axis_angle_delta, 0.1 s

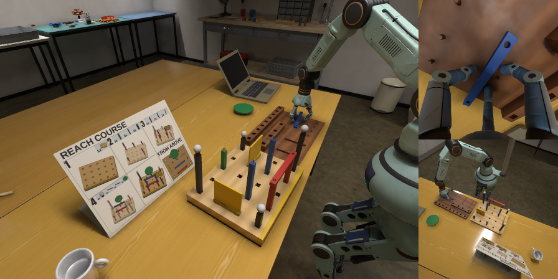R 401 -305 743, 1 0 -100, 99 12 1, 48, tips 0 -32 146, 28 17 146, -28 16 146. Base. Camera 182 848 1373, 47 -67 -58, -82 -57 -1

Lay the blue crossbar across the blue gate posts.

gripper: 3.6; thumb: 0.0 0.8 0.0; index: -0.6 -0.5 0.0; middle: 0.7 -0.4 0.0
base: 0.0 0.0 0.0
